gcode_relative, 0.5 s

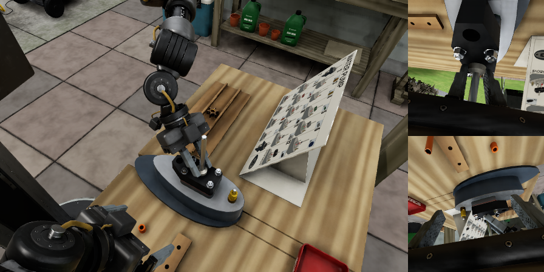R 465 -7 992, 17 56 -81, -96 29 0, 110. L 510 186 948, 60 -30 -74, 45 89 0, 26. Base. Camera 602 -128 1468, -18 61 -77, 94 34 5

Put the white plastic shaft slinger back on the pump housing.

T2 G91 G1 X-0.7 Y1.2 Z-7.3 A0.0 B0.0 C0.0 S0.0
